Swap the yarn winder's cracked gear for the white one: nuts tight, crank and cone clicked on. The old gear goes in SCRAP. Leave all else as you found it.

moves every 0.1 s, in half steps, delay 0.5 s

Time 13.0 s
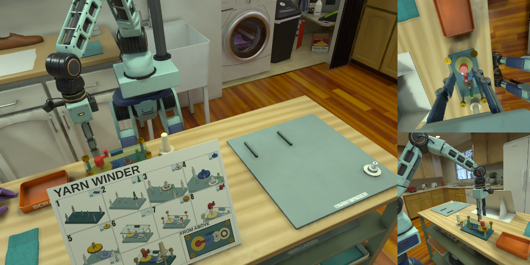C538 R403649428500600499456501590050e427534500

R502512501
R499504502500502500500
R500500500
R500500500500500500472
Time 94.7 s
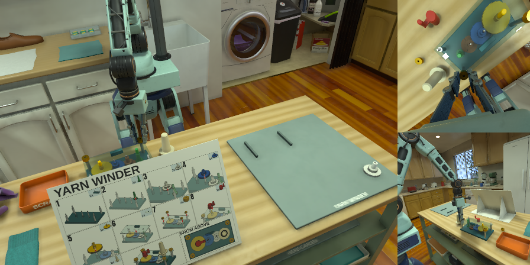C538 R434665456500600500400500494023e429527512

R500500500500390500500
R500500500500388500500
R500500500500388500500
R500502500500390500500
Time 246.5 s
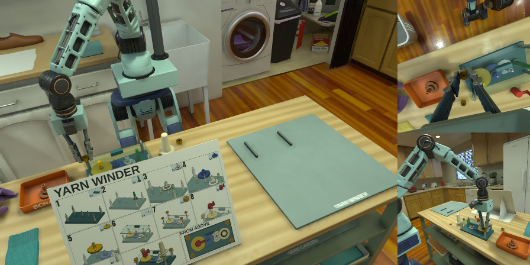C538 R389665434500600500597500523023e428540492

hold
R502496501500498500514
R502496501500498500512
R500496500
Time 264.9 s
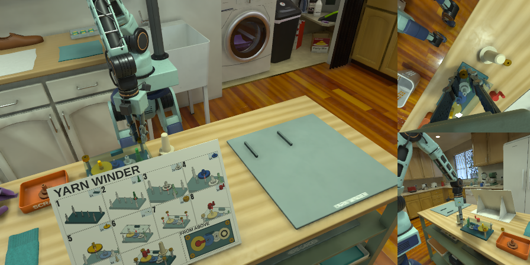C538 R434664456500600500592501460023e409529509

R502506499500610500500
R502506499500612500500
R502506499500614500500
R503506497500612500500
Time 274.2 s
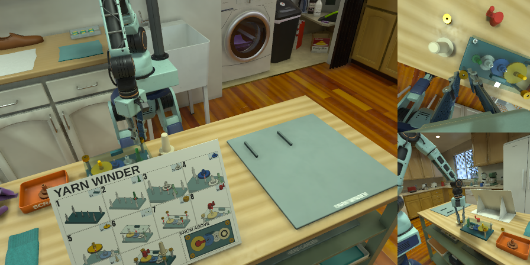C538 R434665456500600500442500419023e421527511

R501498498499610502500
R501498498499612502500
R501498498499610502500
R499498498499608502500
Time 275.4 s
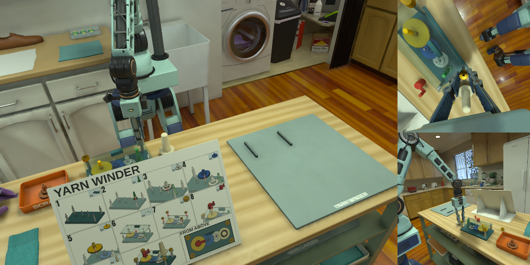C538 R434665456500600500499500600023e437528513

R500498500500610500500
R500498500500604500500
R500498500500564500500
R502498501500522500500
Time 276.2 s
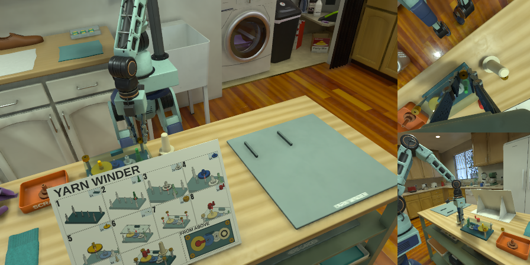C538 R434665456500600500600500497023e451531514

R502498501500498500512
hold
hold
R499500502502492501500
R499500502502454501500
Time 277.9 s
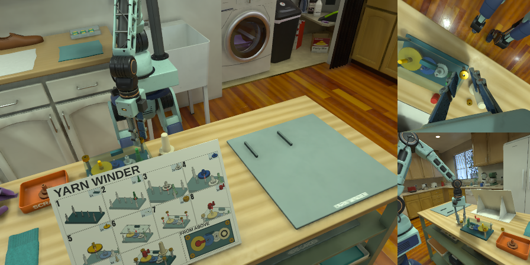C538 R434665456499600500525500597035e441528513

R500498500500392500500
R500498500500392500500
R500500500500390500500
R500502500500388500500
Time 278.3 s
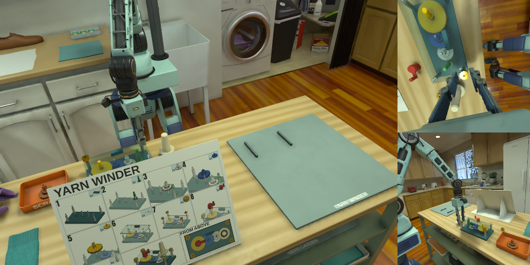C538 R434665456500600500445500583036e434527513

R502500501502392501500
R501500502502392501500
R500500500501390498500
R498500499501390498500
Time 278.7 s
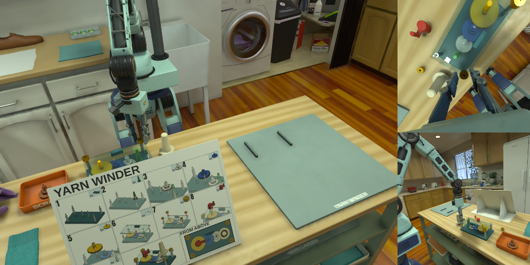C538 R434664456500600500401500516036e429527512

R498500499500392500500
R500500500500392500500
R500500500500390500500
R500500500500390500500
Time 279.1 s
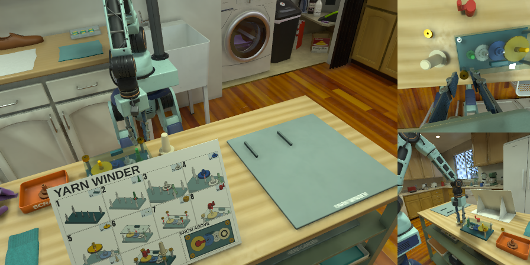C538 R435664456500600500423500436036e424527511

R500502500500390500500
R500502500500390500500
R500500500501388498500
R500500500501390498500
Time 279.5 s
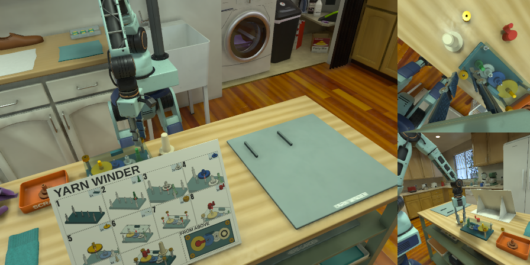C538 R435664456500600501495501400036e419527510

R500500500500392500500
R500500500500392500500
R500500500500398500500e454512492
R500500500500438500500
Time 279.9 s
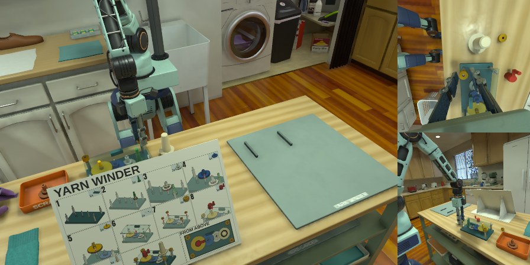C538 R434665456499600500571501430035e413528509

R500500500500478500500
hold
hold
R498500499501502498481
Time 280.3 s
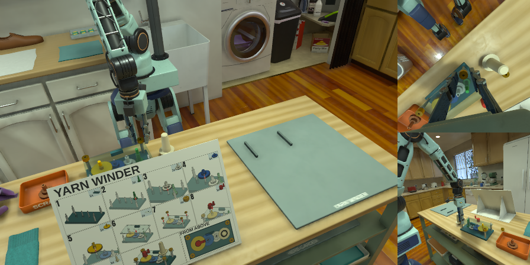C538 R434665456499600500600501507036e406530508

R500500500
R500500500500500500500
hold
hold
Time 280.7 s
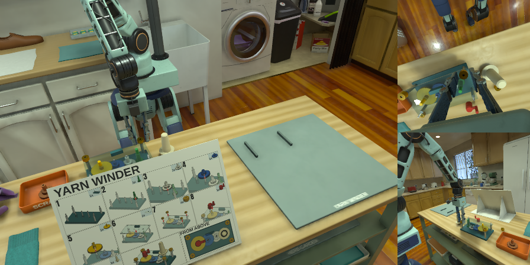C538 R434665456499600500594501534036e402531507

hold
R500500500500508500490
R500500500500546500500
R500500500500588500500
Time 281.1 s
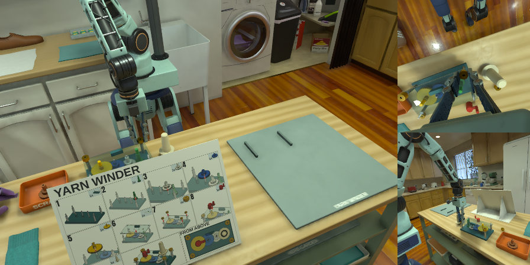C538 R434665456500600500594500534025e402531507

R500500500500606500500
R500500500500610500500
R500500500500610500500
R501500498499610502500
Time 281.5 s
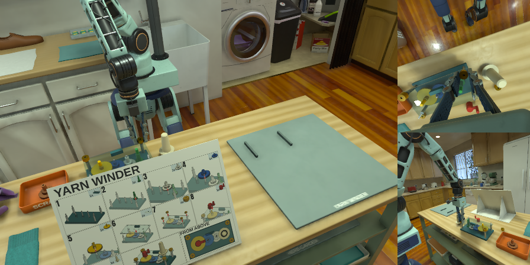C538 R434665456500600500595500532024e402531507

R501500498499610502500
R501500498500608500500
R500500500500608500500
R502500501500608500500
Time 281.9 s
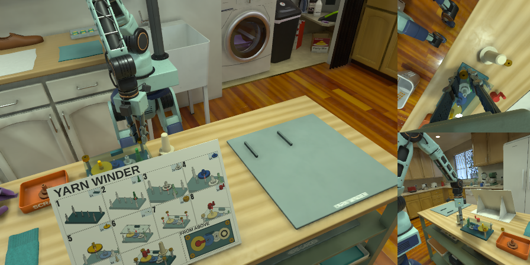C538 R434665456500600500591500459024e409529509

R502500499500610500500
R502500499500610500500
R502500499500612500500
R502500499500608500500
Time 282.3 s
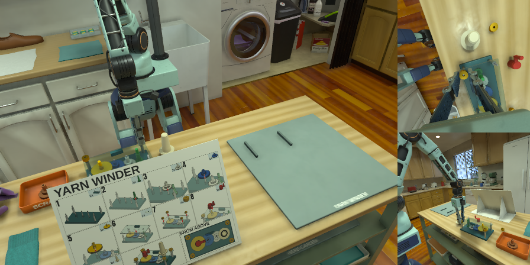C538 R434665456500600500531500405024e415528510

R501500498500610500500
R501498498500610500500
R501498498500610500500
R501498498500610500500
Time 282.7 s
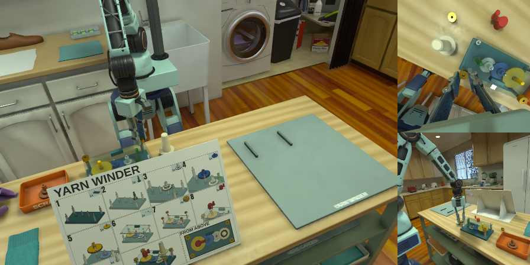C538 R434665456500600500449500414024e421527511

R501500498500610500500
R501500498500610500500
R499500498500608500500
R499498498500610500500
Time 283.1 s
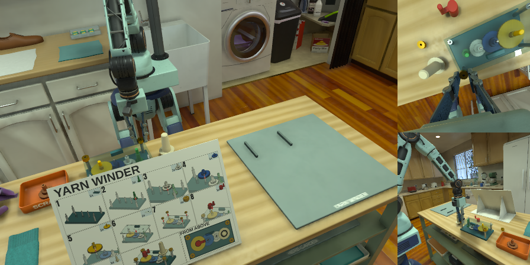C538 R434665456500600500402500479024e427527512

R499498498500608500500
R501498498499610502500
R501498498499610502500
R501498498500610500500
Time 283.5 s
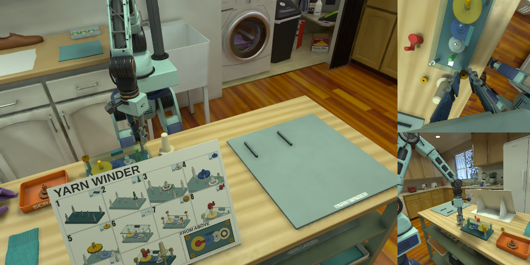C538 R434665456500600500419500559024e432527512

R500498500500612500500
R500498500500610500500
R500498500500612500500
R501498498500612500500e528508504
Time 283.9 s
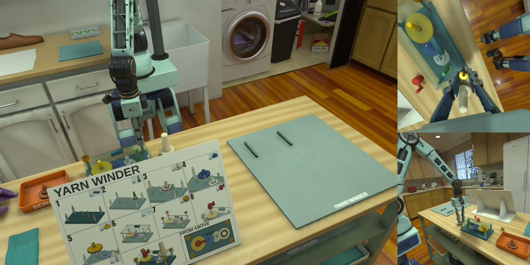C538 R434665456500600500489500599024e438528513

R500498500501614502500
R501500502501604502500
R502500501500568500500
R501500502500524500500
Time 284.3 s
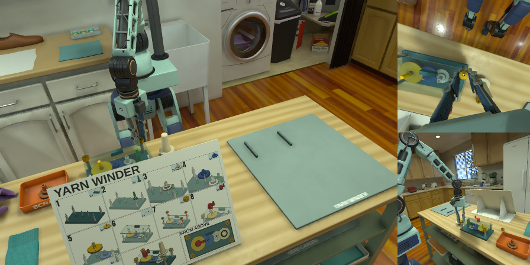C538 R434665456500600500566500575024e444529514

hold
hold
R501500502500498500514
hold
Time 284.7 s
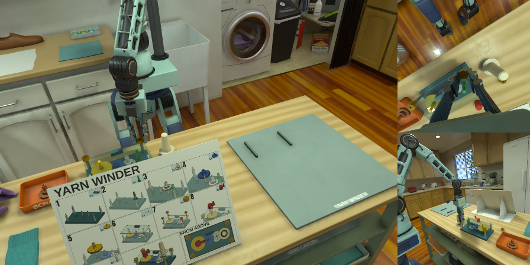C538 R434665456499600500600501504024e451531514

hold
hold
R500496500500496500500
R500476500500478500500
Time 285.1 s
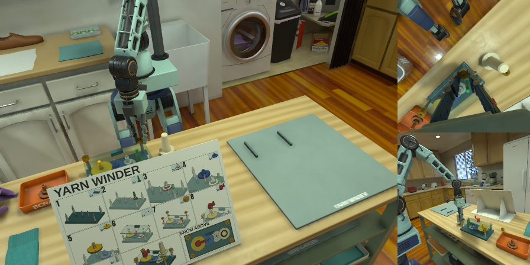C538 R434665456499600500600501492024e452531514

R495456494500454500504
R476452468500428500500
R457460437502408501500
R446480417502400501500
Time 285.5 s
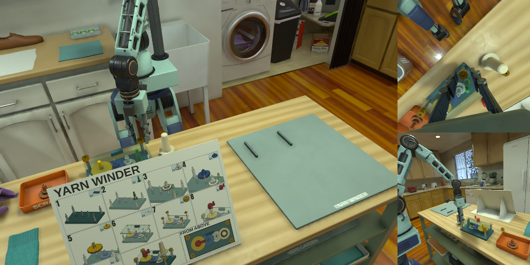C538 R435665456500600500600500493038e452531515

R442496409500398500500
R437502406500396500500
R436504407500398500500
R437504410499398498500
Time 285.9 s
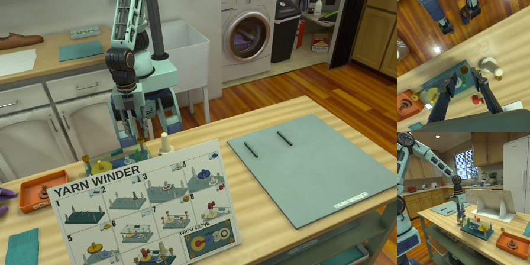C538 R432657453500600499596501527042e447528517

R437502410499396498500
R436502409498396499500
R438506408498394499500
R441518413498396499500
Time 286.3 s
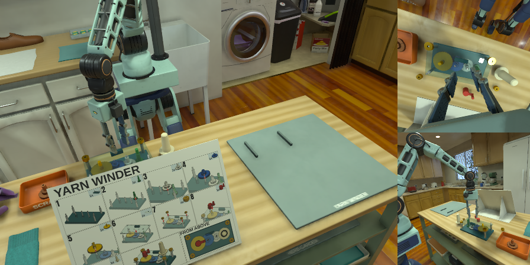C538 R420654434499600500550500586042e439534503

R443534420496398499500
R455558436496400499500
R470574455498408499500
R484568476498432501500
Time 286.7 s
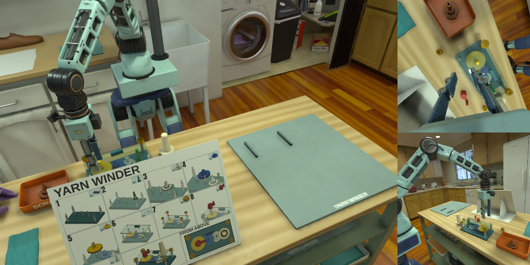C538 R406655414500600501475499597042e427544488

R494550492496458501500
R502528501498480499500
R502514501
R502506501
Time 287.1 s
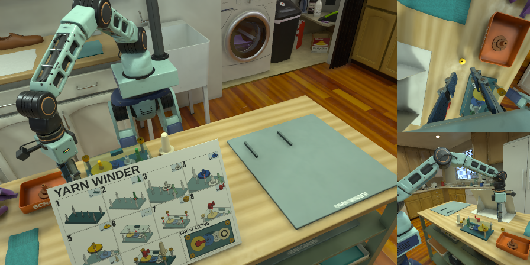C538 R394662397501600501415500552042e413560476

hold
hold
hold
R502514501
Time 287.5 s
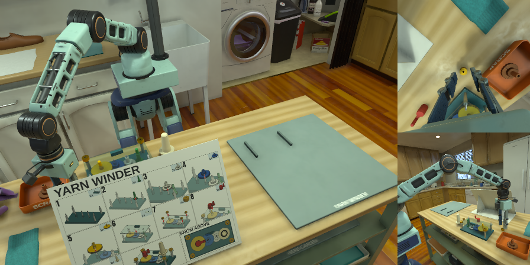C538 R391673394501600501402501518042e409567472

R501528502
R501530502
R502520501
R502510501
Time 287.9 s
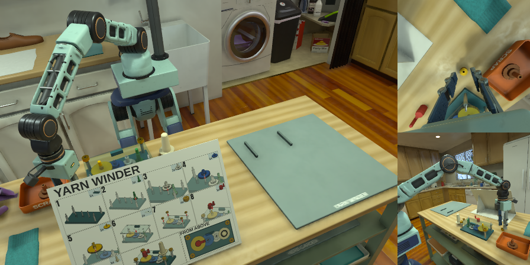C538 R392674394501600500402501518042e409568472

hold
hold
R500498500500500500475
hold
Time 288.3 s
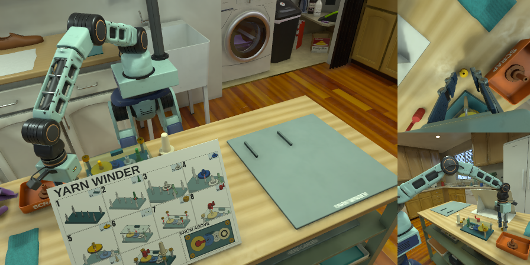C538 R392679394501600501402501519042e409569471

hold
hold
hold
hold
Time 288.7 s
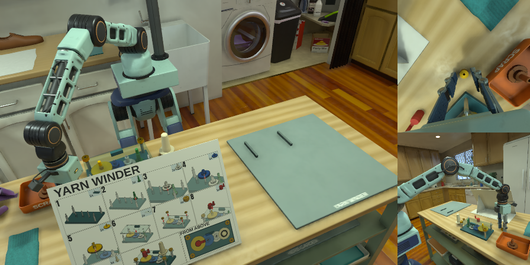C538 R392680394501600500402501519042e409570471

R500498500
R500486500500500500490
R499474498
R499470498
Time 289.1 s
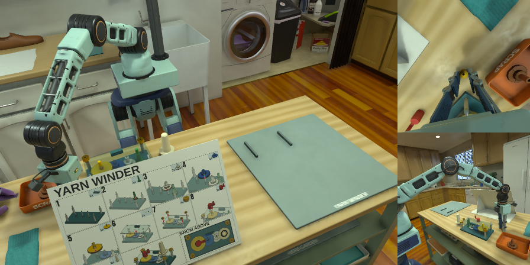C538 R392680394501600500402501519024e409570471

R500476500
R500486500
hold
R500500500
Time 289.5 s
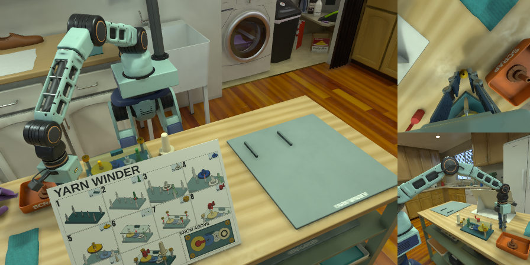C538 R392679394501600500402501519024e409569471

hold
R500498500498492499500
R501488502498458499500
R503476505500420500500
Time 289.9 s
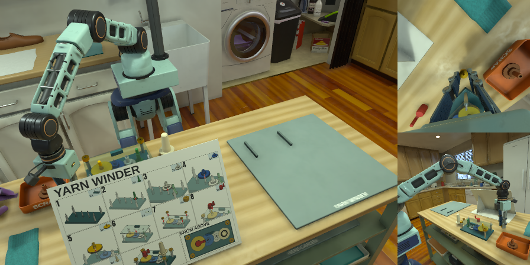C538 R392674394501600500402501519024e409567472

R503472509500402500500
R505476512500400500500
R505474516500396500500
R509476519502396501500
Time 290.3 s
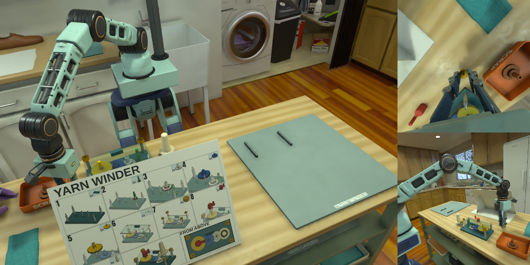C538 R392673394501600500401501512024e409567472

R508478521500396500500
R508482523500398500500
R509482524501396498500
R510482522501394498500
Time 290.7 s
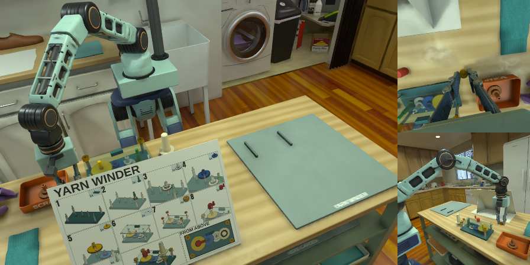C538 R393668397501600500418501442024e405562475

R509482524500396500500
R509482524500398500500
R509482526502394501500
R507484525502394501500
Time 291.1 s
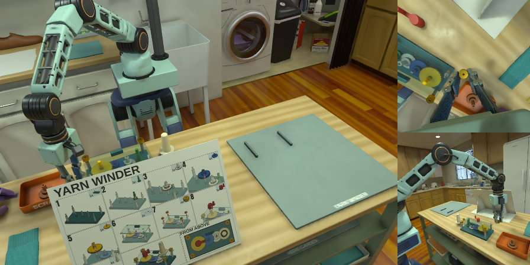C538 R395663401500600500484500401024e401556480

R509486526501396498500
R509490524501398498500
R507502519500416500500
R507514512500436500500
